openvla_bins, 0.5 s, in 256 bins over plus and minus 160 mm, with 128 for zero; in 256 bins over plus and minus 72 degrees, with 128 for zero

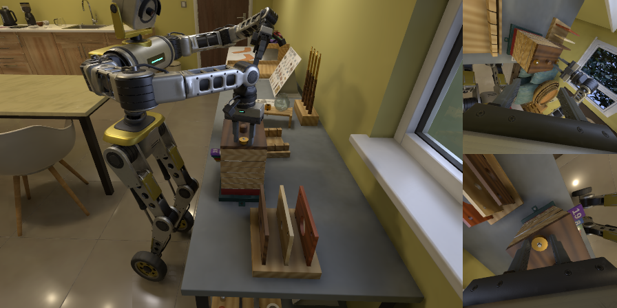R 40 -47 816, 1 83 56, -94 -19 28, 40. L 100 -358 991, -25 95 -21, 13 -18 -97, 75. Base. Camera 653, 0 -84 -55

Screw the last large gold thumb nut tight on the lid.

128 128 128 127 45 73 93 128 128 128 128 128 128 175 128 128 128
